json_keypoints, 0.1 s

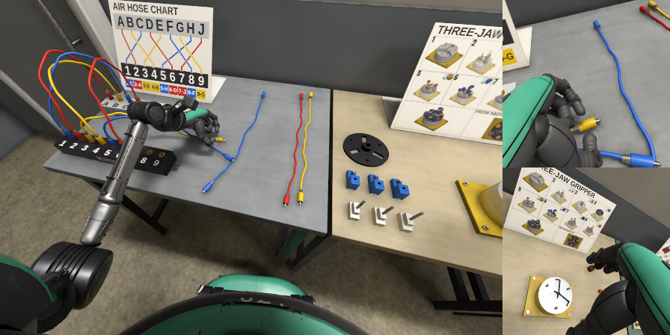R 296 -500 423, 1 0 -100, 86 -51 1, 96, tips 15 -12 123, 21 106 124, 4 106 125, -13 107 122, -28 104 102. L 541 155 35, -4 -47 -88, -100 8 0, 14, tips 17 -27 107, 17 -68 108, 7 -44 74, -10 -40 66, -21 -39 60. Base. Head 5 48. Camera 126 7 473, 57 6 -82, 8 -100 -1
{"right": {"points": [294.9, -500.4, 542.5, 245.9, -471.0, 422.1, 345.8, -529.8, 422.9], "thumb": [15.0, -12.1, 123.1], "index": [21.1, 105.7, 124.2], "middle": [4.0, 106.3, 125.3], "ring": [-12.5, 106.7, 121.6], "little": [-28.1, 104.4, 102.2]}, "left": {"points": [546.0, 210.6, 141.2, 524.1, 156.0, 35.2, 558.0, 153.3, 35.0], "thumb": [17.3, -26.8, 106.7], "index": [17.1, -67.6, 107.9], "middle": [6.5, -43.9, 73.8], "ring": [-9.6, -39.8, 65.9], "little": [-21.0, -38.7, 59.5]}, "base": [0.0, 0.0, 0.000], "head": [0.083, 0.842]}

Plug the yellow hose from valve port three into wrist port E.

{"right": {"points": [295.5, -500.7, 542.2, 246.4, -471.2, 421.9, 346.4, -530.0, 422.6]}, "left": {"points": [559.6, 209.2, 115.1, 538.3, 155.1, 8.8, 572.4, 152.6, 8.7], "index": [17.1, -68.2, 107.6], "middle": [6.5, -43.9, 74.0], "ring": [-9.7, -39.8, 66.0], "little": [-20.8, -38.6, 59.4]}, "head": [0.083, 0.840]}
